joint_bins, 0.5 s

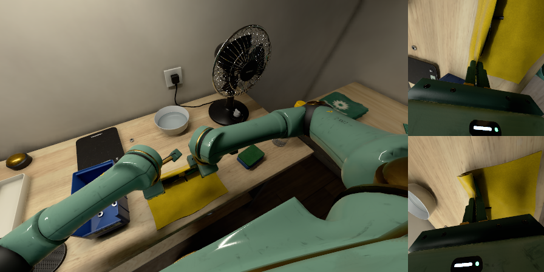R joints 62 41 -85 129 77 -111 32, 378 -136 69, 34 0 -94, -94 0 -34, 4. L joints 49 15 -72 115 83 -136 42, 378 19 71, 31 0 -95, -95 -1 -31, 4. Torso joints 402. Base. Head -25 50. Camera 115 -33 555, 58 -27 -77, -42 -91 0

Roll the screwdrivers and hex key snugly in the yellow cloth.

111 129 117 134 89 131 136 0 116 131 115 136 90 139 126 0 128 128 128 128 128 128
